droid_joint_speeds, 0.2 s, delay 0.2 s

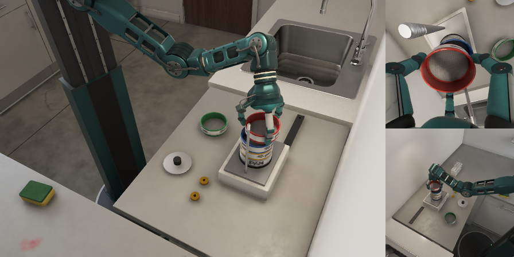R joints -26 49 69 -35 -95 -129, 614 193 213, 1 0 -100, -81 58 -1, 96, tips 0 -59 152, 48 28 153, -47 27 153. Torso joints 812. Base. Camera 1045 -403 932, -56 43 -71, 66 75 -7

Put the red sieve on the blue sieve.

[0.00, -0.01, 0.03, 0.00, -0.02, -0.01, 0.45, 0.000, 0.000, 0.000, 0.005, -0.003, 0.004, 0.000, 0.000, 0.000, 0.000, 0.000, 0.000, 0.00]
